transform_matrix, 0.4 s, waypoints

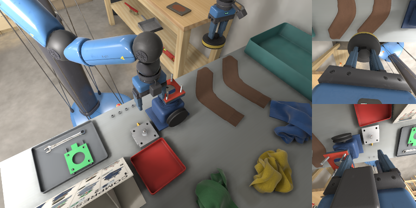R 621 -145 1079, 0 0 -100, -46 -89 0, 80. L 689 298 1107, 0 0 -100, -60 -80 0, 36. Base. Camera 827 -452 1589, -29 49 -82, 86 51 0
right matrix: 0.889 -0.459 0.003 0.621 -0.459 -0.889 0.004 -0.145 0.001 -0.005 -1.000 1.079; gripper: 0.080
left matrix: 0.797 -0.604 0.000 0.689 -0.604 -0.797 -0.003 0.298 0.002 0.002 -1.000 1.107; gripper: 0.036
base: 0.000 0.000 0.000

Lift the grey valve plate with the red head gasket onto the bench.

right matrix: 0.889 -0.458 0.022 0.632 -0.458 -0.889 0.010 -0.081 0.016 -0.019 -1.000 1.120; gripper: 0.092
left matrix: 0.797 -0.604 0.001 0.688 -0.604 -0.797 -0.004 0.298 0.003 0.002 -1.000 1.107; gripper: 0.000
